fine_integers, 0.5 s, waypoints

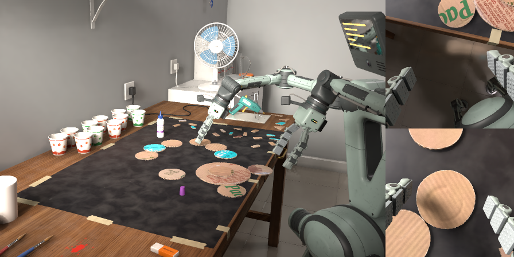R 478 -521 23, 41 -23 -88, -49 -87 0, 100. L 455 -2 117, 44 -16 -88, -34 -94 0, 100. Camera 1095 850 508, -38 -88 -29, -92 39 2
47774,-52147,2330,28343,-7440,7122,9966,45453,-164,11749,29233,-5149,7280,9963

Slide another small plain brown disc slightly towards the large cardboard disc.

47606,-52123,2129,28298,-7559,7106,9965,45463,-169,11769,29231,-5184,7282,9963
